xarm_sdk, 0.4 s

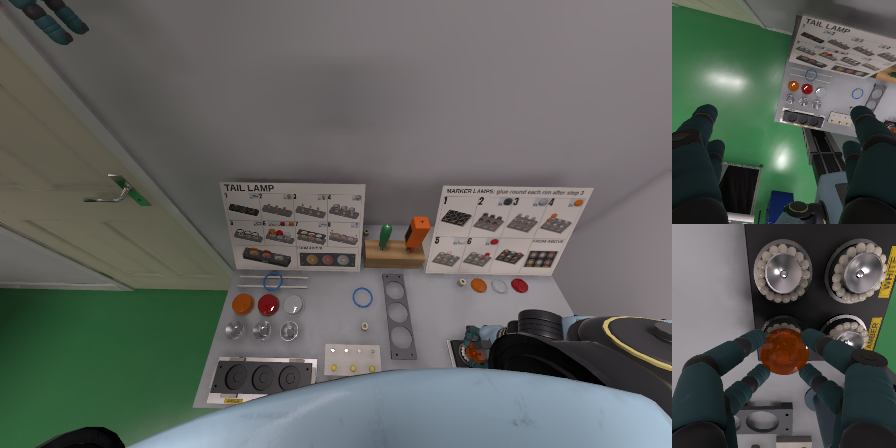R 128 -378 69, 0 0 -100, -98 20 0, 30, tips 18 -23 131, 19 23 131, -19 22 131, -19 -21 131. L 489 284 647, 0 0 -100, 0 -100 0, 112, tips 19 66 131, 19 -66 131, -19 -66 131, -19 66 131. Base. Head -10 54. Camera 124 -14 715, 58 -11 -81, -18 -98 0
right.set_servo_cartesian([128.0, -377.7, 68.8, 179.8, -0.1, -101.7])
right.set_gripper_position(227)
right.move_thumb(18.5, -23.3, 131.3)
right.move_index(18.6, 22.8, 131.2)
right.move_middle(-18.6, 22.1, 131.0)
right.move_ring(-18.6, -21.3, 131.1)
left.set_servo_cartesian([489.2, 284.3, 646.5, -180.0, 0.1, 0.0])
left.set_gripper_position(850)
left.move_thumb(18.6, 66.1, 131.0)
left.move_index(18.6, -66.1, 131.0)
left.move_middle(-18.6, -66.1, 131.0)
left.move_ring(-18.6, 66.1, 131.0)
base.move(0.0, 0.0, 0.0)
head.move(-10.5, 54.0)

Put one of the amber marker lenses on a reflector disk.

right.set_servo_cartesian([128.6, -377.3, 51.4, 179.8, -0.2, -101.7])
right.set_gripper_position(115)
right.move_thumb(18.4, -20.1, 130.6)
right.move_index(18.6, 19.1, 130.4)
right.move_middle(-18.6, 18.6, 130.1)
right.move_ring(-18.6, -17.9, 130.3)
left.set_servo_cartesian([489.6, 284.1, 646.4, -180.0, 0.0, 0.0])
